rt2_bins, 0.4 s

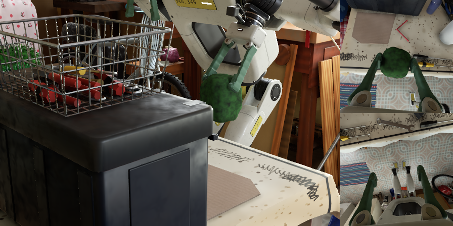R 433 26 283, 0 0 -100, 0 -100 0, 124. L 593 538 172, 59 -5 -81, -9 -100 0, 85. Camera 1551 1405 496, -64 -71 -30, -74 67 -1

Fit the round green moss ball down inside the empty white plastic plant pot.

0 128 128 128 128 128 128 0 131 122 147 128 128 128 100
